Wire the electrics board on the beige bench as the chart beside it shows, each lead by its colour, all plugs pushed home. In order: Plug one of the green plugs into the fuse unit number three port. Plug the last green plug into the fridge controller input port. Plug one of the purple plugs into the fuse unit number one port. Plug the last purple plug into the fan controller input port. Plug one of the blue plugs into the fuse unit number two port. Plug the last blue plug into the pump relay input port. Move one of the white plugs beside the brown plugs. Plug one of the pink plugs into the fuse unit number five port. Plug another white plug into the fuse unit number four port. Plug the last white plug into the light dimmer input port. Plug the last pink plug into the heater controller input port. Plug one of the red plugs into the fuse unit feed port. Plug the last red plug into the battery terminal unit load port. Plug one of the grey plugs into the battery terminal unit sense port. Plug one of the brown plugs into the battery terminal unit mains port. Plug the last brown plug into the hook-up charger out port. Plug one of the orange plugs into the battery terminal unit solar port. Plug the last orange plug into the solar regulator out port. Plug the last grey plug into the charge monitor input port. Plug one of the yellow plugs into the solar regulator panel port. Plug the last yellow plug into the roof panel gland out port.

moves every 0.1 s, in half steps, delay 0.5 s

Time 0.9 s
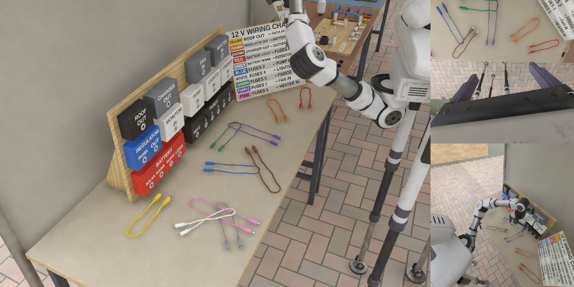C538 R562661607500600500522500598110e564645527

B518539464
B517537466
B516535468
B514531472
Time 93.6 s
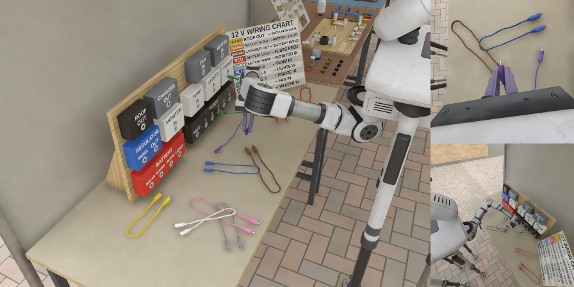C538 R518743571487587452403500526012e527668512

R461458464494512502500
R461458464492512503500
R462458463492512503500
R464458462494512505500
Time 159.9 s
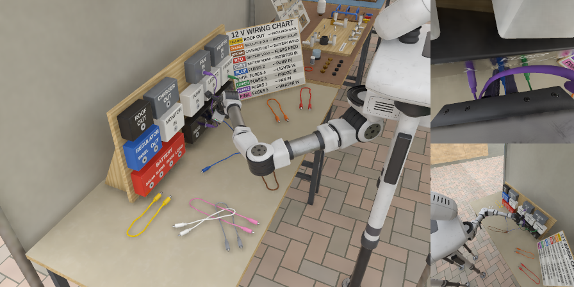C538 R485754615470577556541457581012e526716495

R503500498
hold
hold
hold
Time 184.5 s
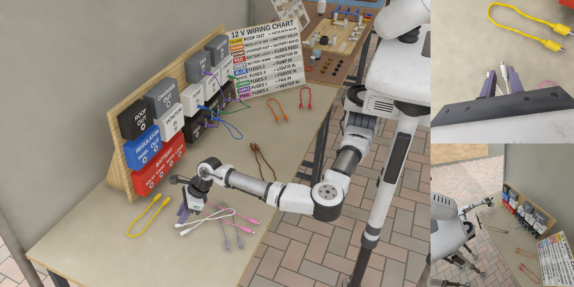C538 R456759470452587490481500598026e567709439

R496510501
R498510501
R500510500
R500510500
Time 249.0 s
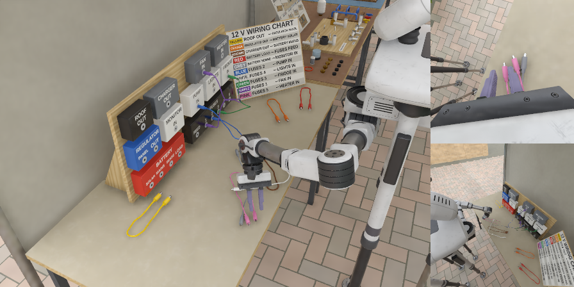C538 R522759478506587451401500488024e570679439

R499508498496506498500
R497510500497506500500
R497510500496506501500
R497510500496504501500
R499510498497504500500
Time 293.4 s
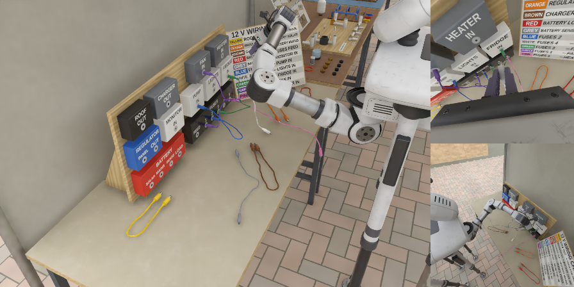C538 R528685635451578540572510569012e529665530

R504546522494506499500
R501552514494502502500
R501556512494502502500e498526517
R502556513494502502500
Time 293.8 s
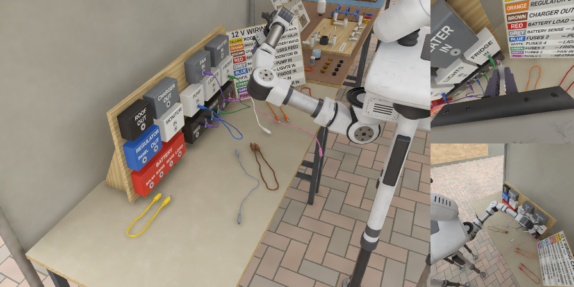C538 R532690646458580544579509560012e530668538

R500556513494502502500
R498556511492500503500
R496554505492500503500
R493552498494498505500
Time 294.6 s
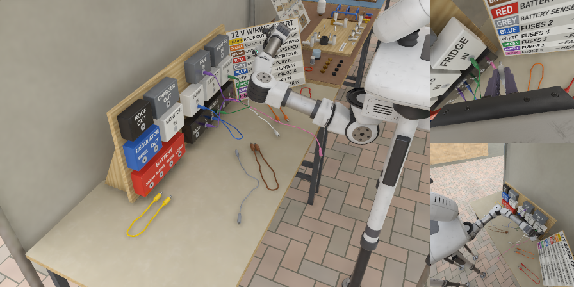C538 R533712654459583538583516554012e530677546

R478546471490490510500
R478548471489490508500
R478546471489488508500
R480544470489486508500
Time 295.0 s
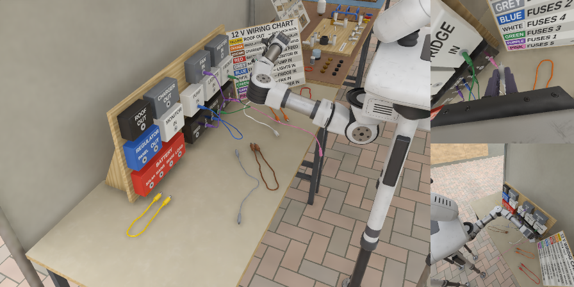C538 R530724651453583531579524556012e530680547

R478542471490480510500
R478542471487476510500
R478542471487474510500
R475540474489472508500
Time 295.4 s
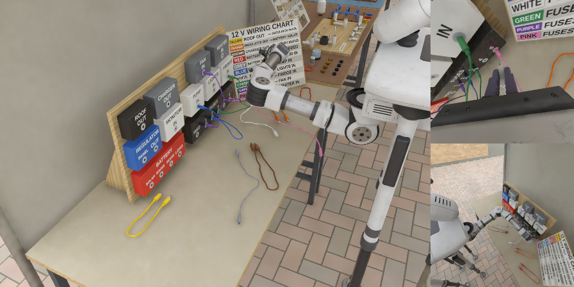C538 R525735645445581520572534560012e529682547

R470540480491472504500
R466538488494472502500
R469532496498476501500
R476522498500484500500
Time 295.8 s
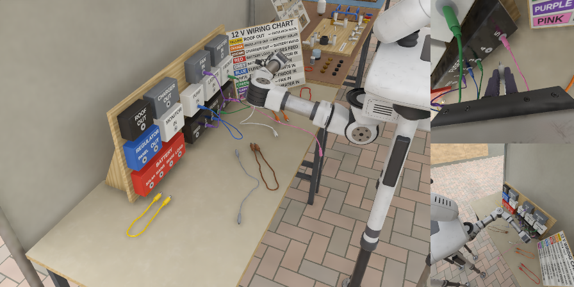C538 R521743639438578507562543566012e530684550

R486512498500492500500
hold
hold
hold
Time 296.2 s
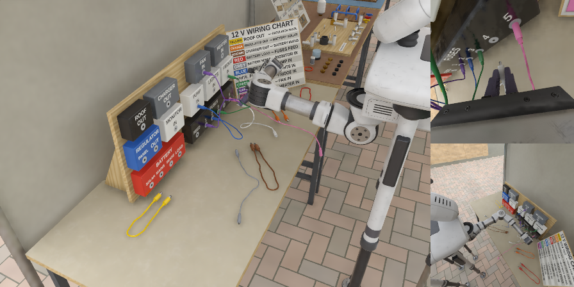C538 R515751635436576488545550574012e532689556

R498498501
R494498505e499508498
R489500506
R489502506
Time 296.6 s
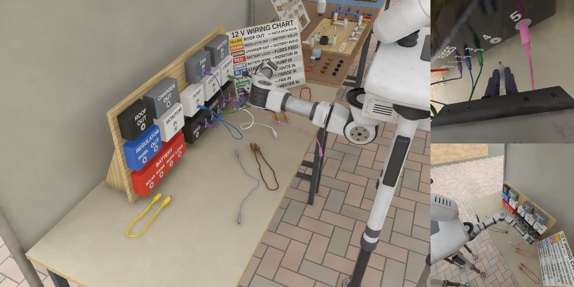C538 R511755635437576483539550577012e532691558

R491502504
R489500506
R489500506
R491500504
R491500504
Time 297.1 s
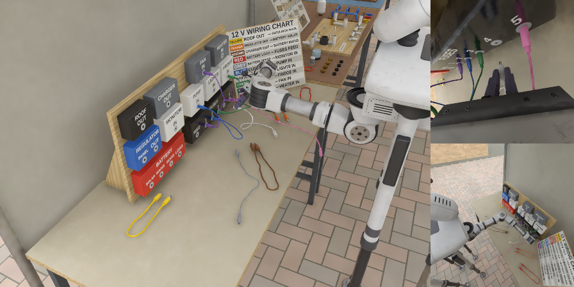C538 R510754635437576483539550577012e532692558

R489500506
R490500507
R489500506
R489500506
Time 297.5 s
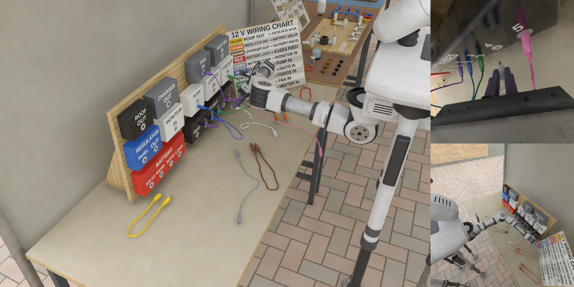C538 R508754637437576483539550577012e533692559

R491500504502500499500
R494500502
hold
hold
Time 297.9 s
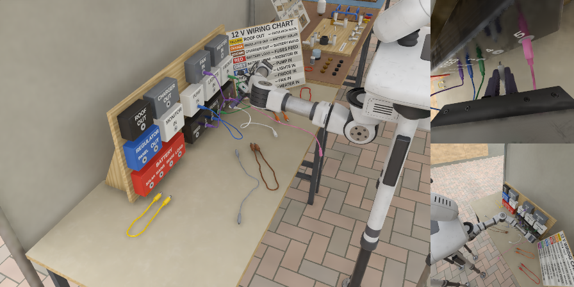C538 R506754638437576483539550577012e533692560

hold
R498500501
R497500502
R496500501
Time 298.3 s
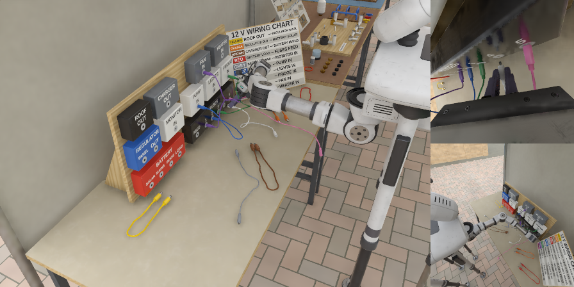C538 R504754639437576484540549577012e533693560

R496500501
R496500501
hold
R496500501
hold
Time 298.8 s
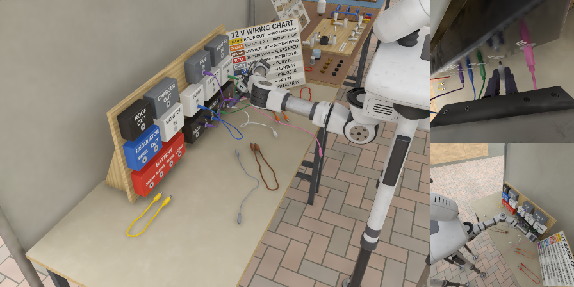C538 R503754639437576483540549577012e533693560

R496502501
hold
R497500502
hold
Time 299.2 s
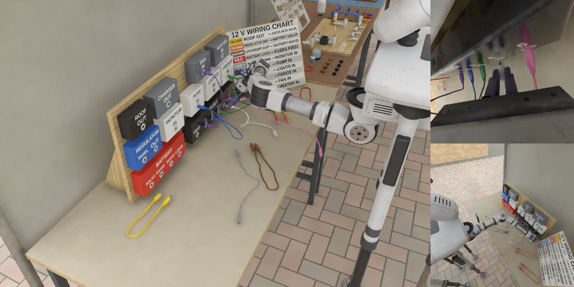C538 R502754639437576484540550577012e534693560

hold
R498500501
hold
R498500501
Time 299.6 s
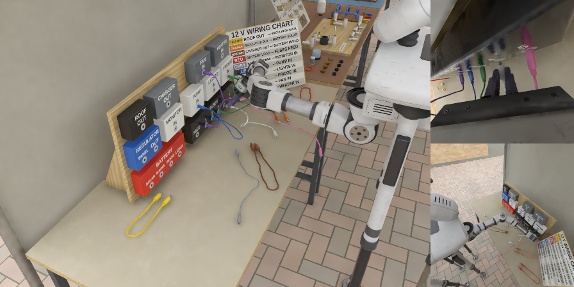C538 R502755639437576484540550577012e534693560

hold
hold
hold
hold
hold
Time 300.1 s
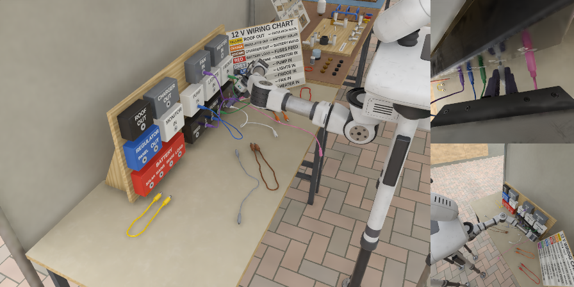C538 R501754640437576484540549577012e534693561

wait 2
R496502501
R492502503
R491502504
R491502504
R491502504
R491502504
R491502504
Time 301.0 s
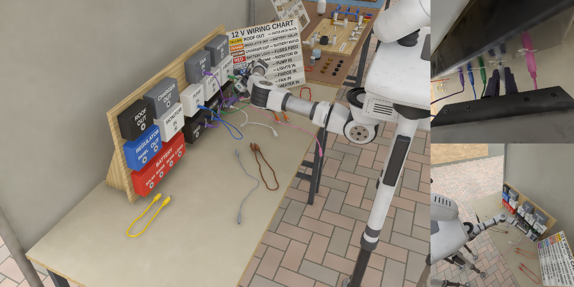C538 R501754640437576484540549577012e534693561

R488502504
hold
hold
R491502504
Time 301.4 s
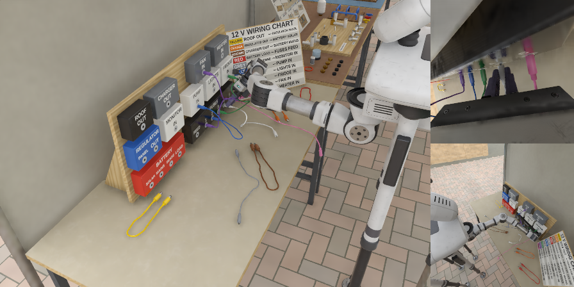C538 R500754640438576483540550577012e534693562

R489502506
hold
R488502504
hold
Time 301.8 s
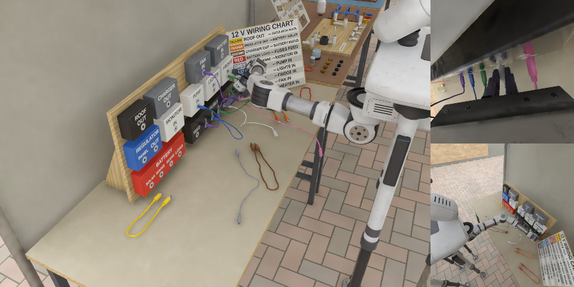C538 R500754641438576483540550577012e534693562

hold
R486502505
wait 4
R488502504
R494502502
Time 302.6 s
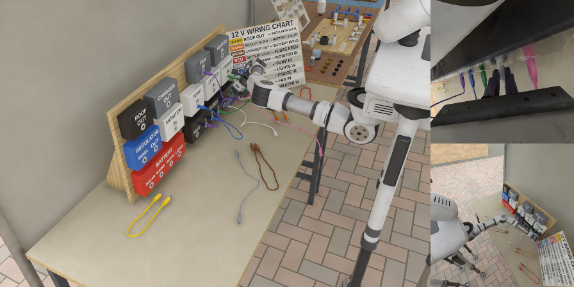C538 R499754641438576483540550577012e535693562

R499502498
R503502498
R506502495
R508500494
R506500495
R503500498
hold
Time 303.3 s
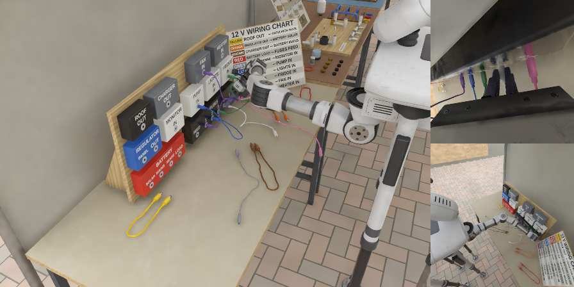C538 R499755641437576484540550577012e534693562

R502500499
hold
hold
hold
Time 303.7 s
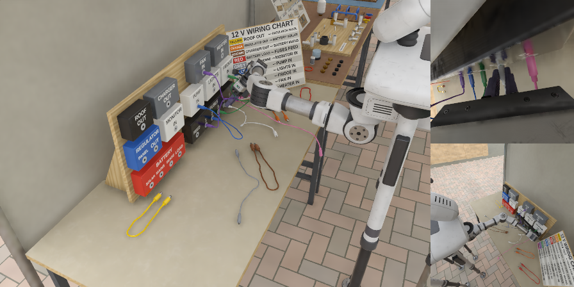C538 R499755641437576484540549577012e534693561

hold
hold
hold
R502502499499500498516
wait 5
R506496501
R518486501
R533474500
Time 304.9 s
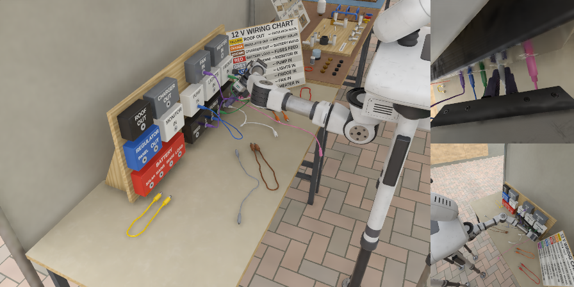C538 R499755640437576484540550577014e534693561

R553460500
R568452501502498499496
R577454502503498498500
R574460499505496496500e513452508
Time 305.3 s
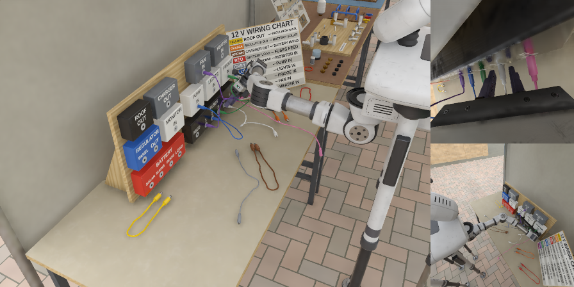C538 R500755640437576484540550577028e534693561

R563470490506486495506e515446506
R548478484510476493515e512460503
R537488482511470492500
R528490481513470490500
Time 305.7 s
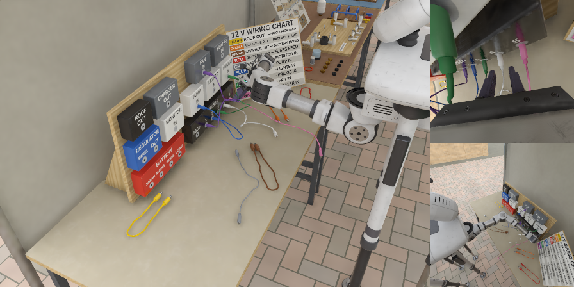C538 R511747640438577484540549578028e535688561

R527488480513470490494e497480490
R529490478512470493500e502470489
R530490480514470495500
R527492480514470495500
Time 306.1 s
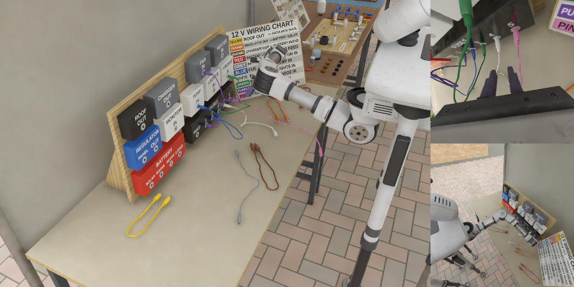C538 R524740639442579483534543584024e537679562

R526490478514470495500
R526490478514470495500
R527492480515470496500
R523498480512470499500
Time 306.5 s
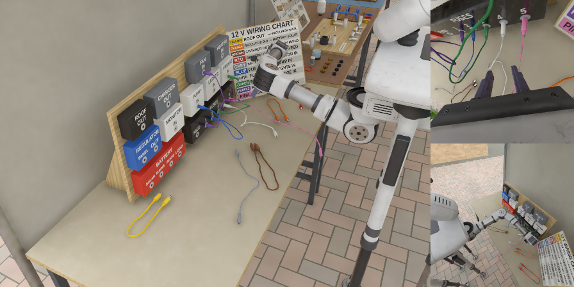C538 R531737634451584478516533593039e537675560

R518504481508468501500
R516508481506468501500
R511510482504468502500
R511510482504468505500
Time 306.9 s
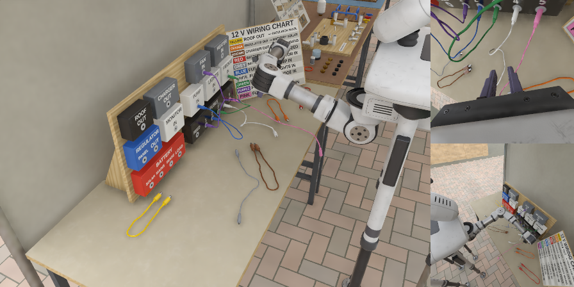C538 R537735629460589478493521597024e535674555

R514510482504468505500
R514512482505468504500e503486498
R512512483504466505500e507476500
R512510483504466505500
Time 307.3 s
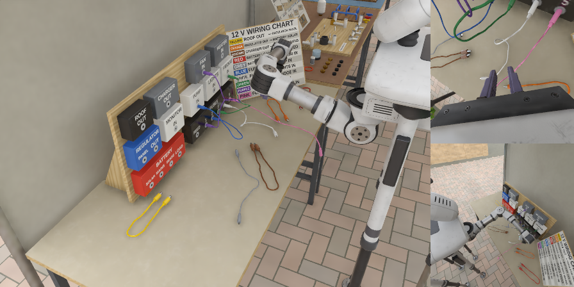C538 R541736625464590475473515595024e534674554

R512512483502468503500
R511512482502468503500
R511512482504468505500
R513512480502468506500
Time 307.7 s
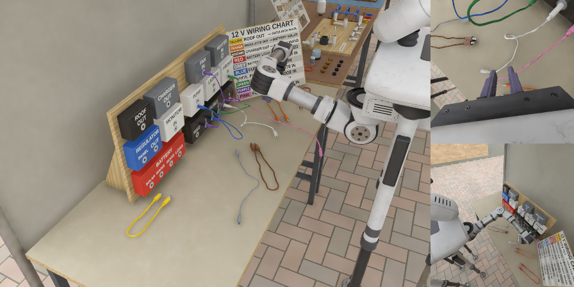C538 R544739621469590469447510584024e535672554

R514510482501468504500
R514510482501468504500
R513510480501468504500
R511512482501466504500
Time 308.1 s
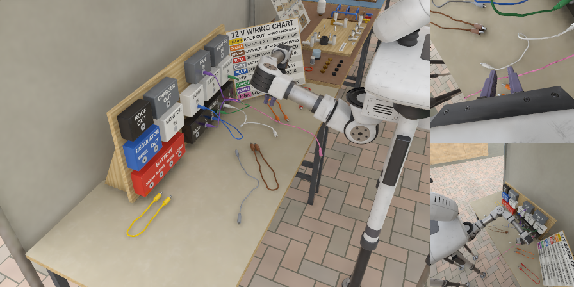C538 R546741618474590465430507571024e534672554

R508514481501466504500
R506518481498468504500
R504522482497468502500
R502522483497466500500
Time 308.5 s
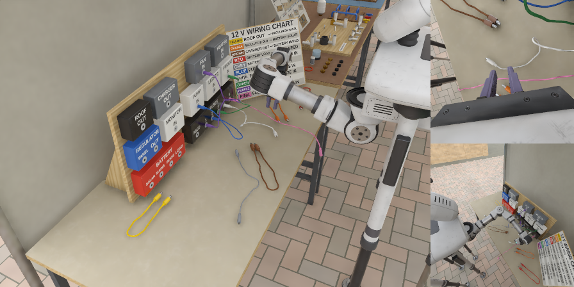C538 R549743614479589460415503552024e534673553

R504522482497466500500
R503524480497468500500
R503524480497468500500
R503524480497468500500
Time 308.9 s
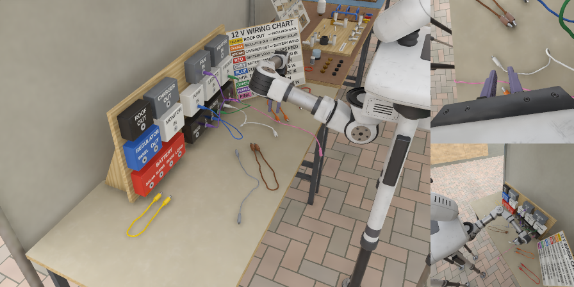C538 R551746609486589456405500530024e533674551

R504524482497468500500
R505524484497468500500
R503518488498474501500
R504510492500484500500
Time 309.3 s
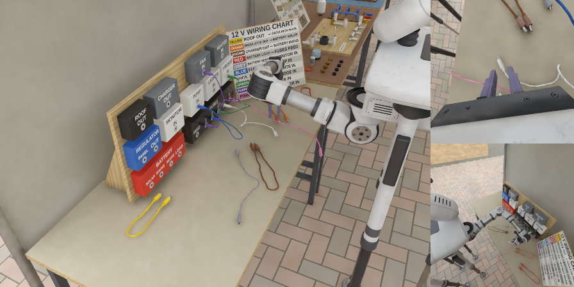C538 R552751605498588452400500505024e531677549

R502504496500492500500
hold
R500502500
hold
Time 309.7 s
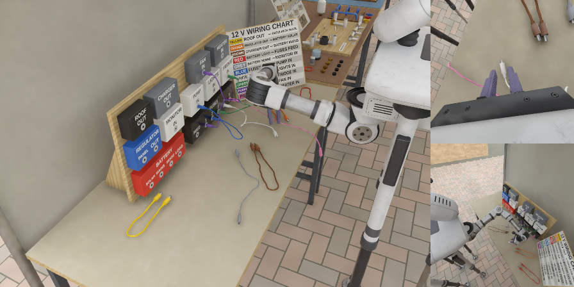C538 R552756601510587451402500481024e529680545

R500500500
hold
R500502500500502500500
R500506497500504500500
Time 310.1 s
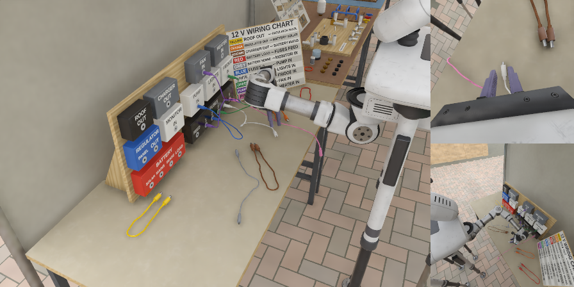C538 R553758600514586452404500473024e528681544

R500510497500506500500
R500510497
R500510497500504500500
R500510497500506500500
R502510499
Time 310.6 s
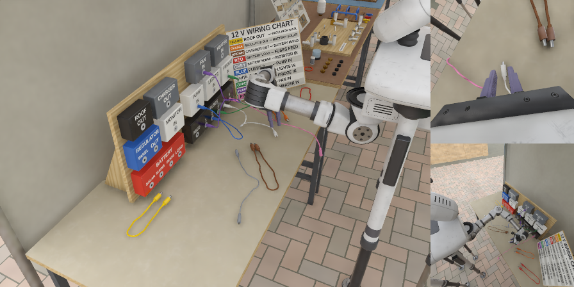C538 R553758600513586452403500474024e528681544

R502510499500504500500
R500510497500506500500
R499508496
R500510497500502500500
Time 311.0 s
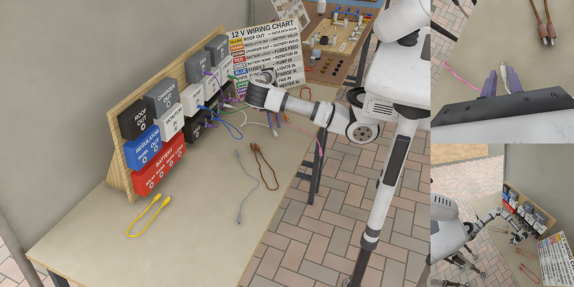C538 R553760600511586451403500477024e528682544

R500510497
R502510499500502500500
R500510500
R500512500
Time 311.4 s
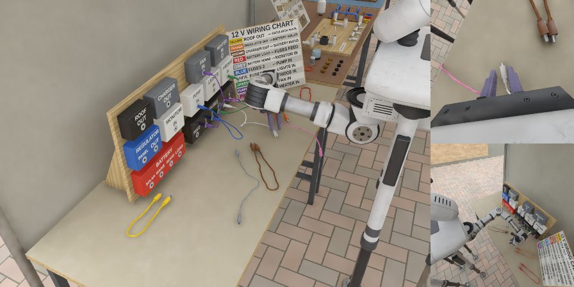C538 R553763599509586451402500481024e528683545

R500512500
R500508500
R498504501
hold
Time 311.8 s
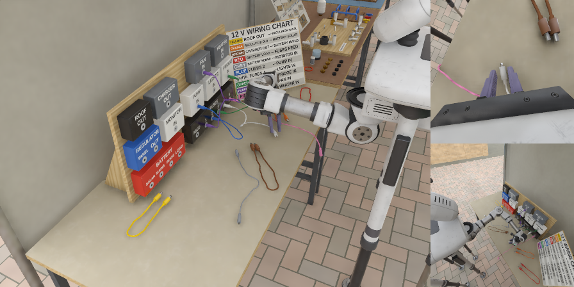C538 R553765599509586451402500482024e528684545

R500502500
hold
R502502499
R503502500
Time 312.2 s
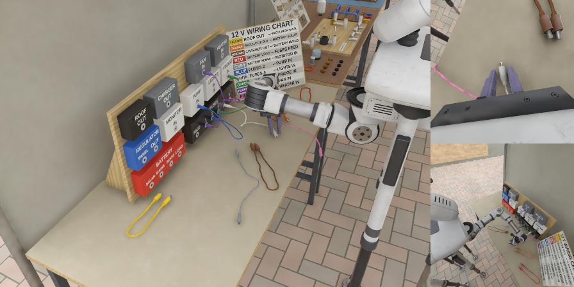C538 R553767599509586450402500482024e528685545

hold
hold
R500502500
hold
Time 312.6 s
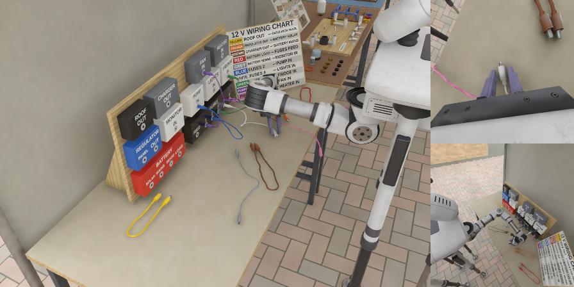C538 R553767599509586451402500482024e528686545

R501502502
R501502502
R500500500
hold
hold
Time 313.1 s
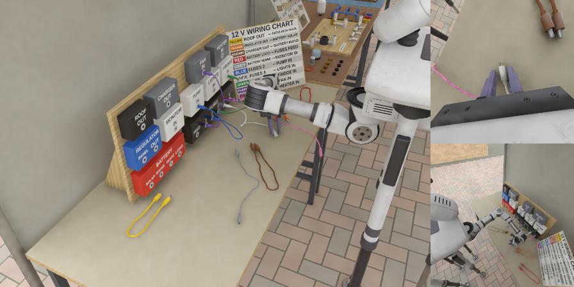C538 R553768599509586451402500482024e528686545

hold
hold
hold
R500500500500500500476
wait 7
R498488501500504500500
R495472504500508500500
